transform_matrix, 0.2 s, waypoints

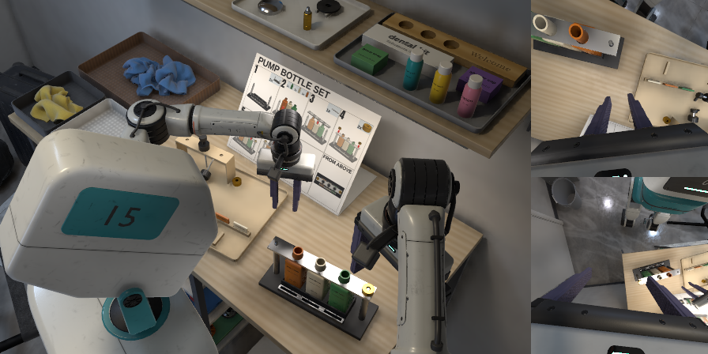R 396 -195 469, 0 0 -100, 0 100 0, 128. L 524 261 140, 0 0 -100, -72 69 0, 39. Base. Camera 16 -464 1226, 35 57 -74, 84 -54 -1
right matrix: -1.000 0.002 -0.001 0.396 0.002 1.000 0.002 -0.195 0.001 0.002 -1.000 0.469; gripper: 0.128
left matrix: -0.693 -0.721 -0.003 0.524 -0.721 0.693 -0.003 0.261 0.004 -0.001 -1.000 0.140; gripper: 0.039
base: 0.000 0.000 0.000

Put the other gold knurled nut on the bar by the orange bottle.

right matrix: -1.000 0.002 0.000 0.396 0.002 1.000 0.001 -0.195 0.000 0.001 -1.000 0.470
left matrix: -0.421 -0.907 0.002 0.520 -0.907 0.421 0.004 0.325 -0.004 0.000 -1.000 0.125; gripper: 0.044
